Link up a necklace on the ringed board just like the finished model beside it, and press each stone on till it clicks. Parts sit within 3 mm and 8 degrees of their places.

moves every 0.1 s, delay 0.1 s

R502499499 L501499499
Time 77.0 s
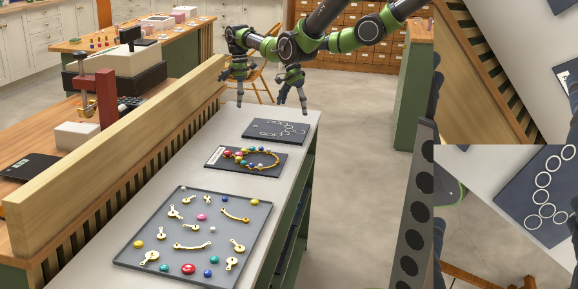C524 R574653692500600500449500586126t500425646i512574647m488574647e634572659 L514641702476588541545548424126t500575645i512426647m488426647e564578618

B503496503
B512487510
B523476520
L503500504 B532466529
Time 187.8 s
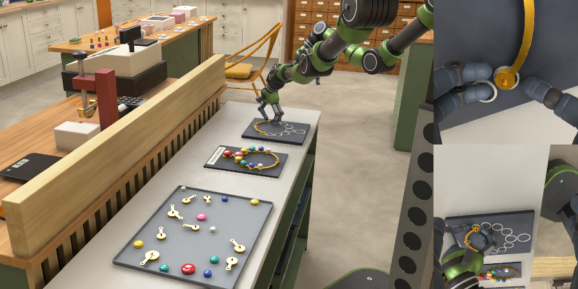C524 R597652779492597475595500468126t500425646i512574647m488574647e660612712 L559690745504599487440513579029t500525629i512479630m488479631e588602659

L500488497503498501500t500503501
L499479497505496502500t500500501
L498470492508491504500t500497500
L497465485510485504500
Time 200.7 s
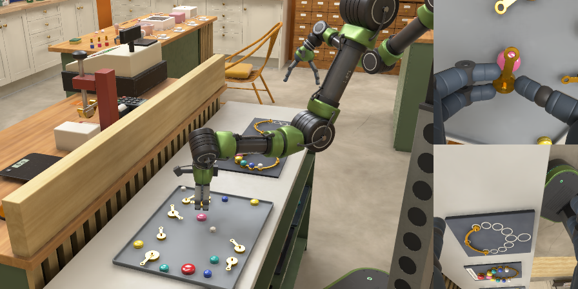C524 R597652778492597475595500468126t500425646i512574647m488574647e660612712 L491681556495600498501502600014t500516630i512487631m488484631e575632574

L520499546501500499500
L520499546
L520498546501501498500
L520498546501501498500
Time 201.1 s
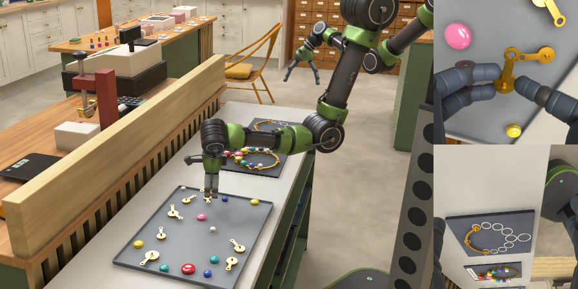C524 R597652778492597475595500468126t500425646i512574647m488574647e660612712 L498681573496600499501501600014t500516630i512487631m488484631e583635581

L519499545501501497500
L518500545
L517500544500501498500
L518500545
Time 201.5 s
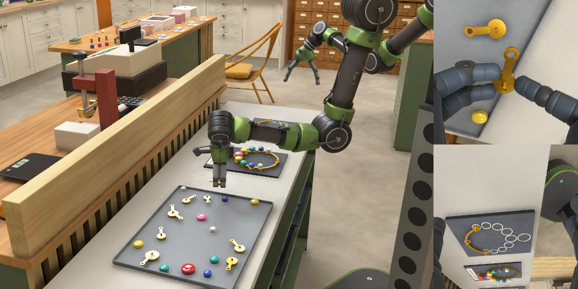C524 R597652778492597475595500468126t500425646i512574647m488574647e660612712 L504681589499600499502501600014t500516630i512487631m488484631e590636585

L518499546
L520499546
L521499545
L521499545
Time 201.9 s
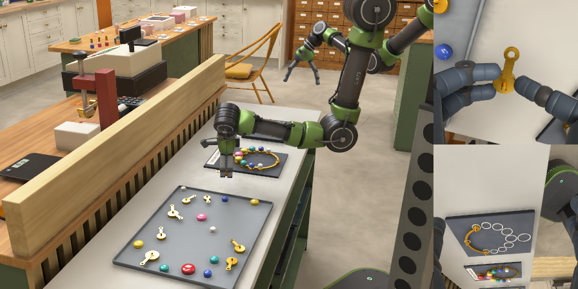C524 R597652778492597475595500468126t500425646i512574647m488574647e660612712 L511681607500600498503502600014t500516630i512487631m488484631e596637587

L522499545501501499500
L521499547
L522499547
L521500547500501500500
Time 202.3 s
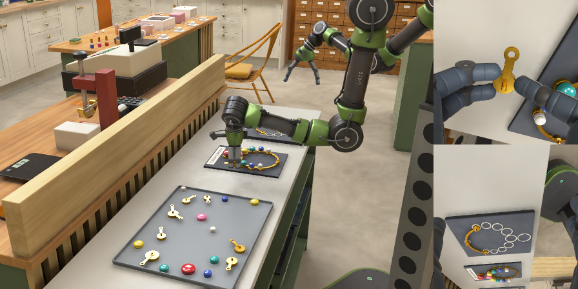C524 R597652778492597475595500468126t500425646i512574647m488574647e660612712 L518681623501600499504501600014t500516630i512487631m488484631e601638588

L520500546
L520500546
L520500546
L520499545
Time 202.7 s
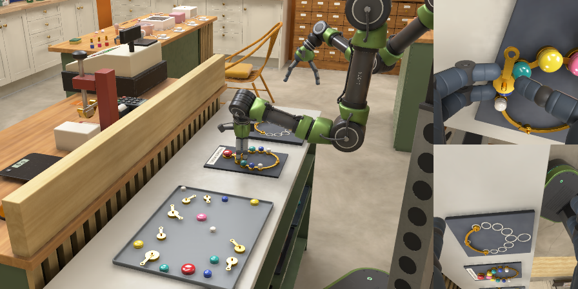C524 R597652779492597475595500468126t500425646i512574647m488574647e660612712 L525681639500600498504502600014t500516630i512487631m488484631e602638588

L520499545
L519499545501501500500
L519500545
L519499545
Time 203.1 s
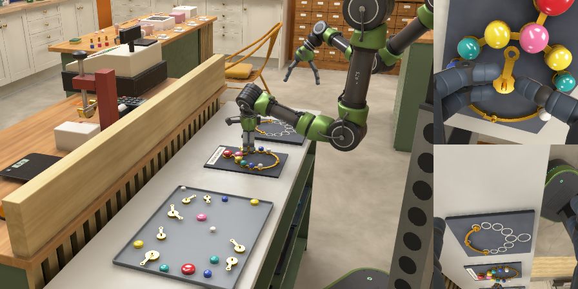C524 R597652779492597475595500468126t500425646i512574647m488574647e660612712 L531681653500600498505502600014t500516630i512487631m488484631e601638590

L519499544
L519499545500501500500
L519499545
L519499545
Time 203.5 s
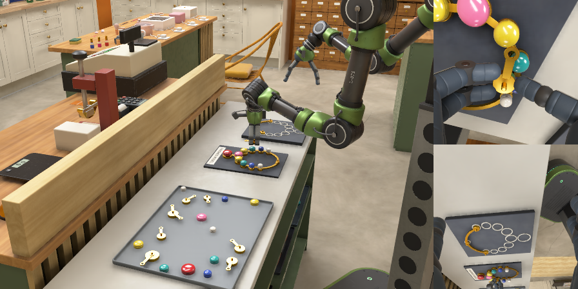C524 R597652779492597475595500468126t500425646i512574647m488574647e660612712 L537681669500600497506502600014t500516630i512487631m488484631e598637595

L519499545
L518500545
L518500546
L518500545500501500500
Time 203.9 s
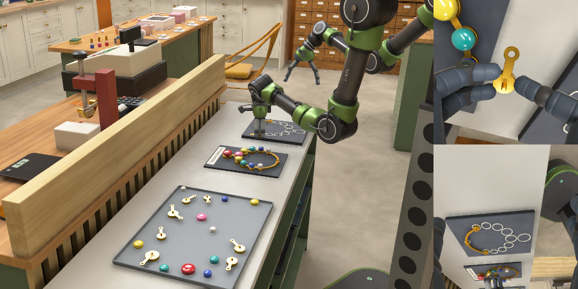C524 R597652779492597475595500468126t500425646i512574647m488574647e660612712 L543681685500600497506503600014t500516630i512487631m488484631e594636602

L519499545
L519499544
L520499545
L519499545501501500500
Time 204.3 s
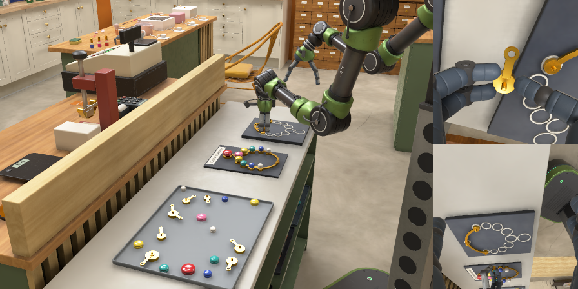C524 R597652779492597475595500468126t500425646i512574647m488574647e660612712 L549681701500600497507503600014t500516630i512487631m488484631e591633612

L519498546
L519499546
L520499546
L520498546
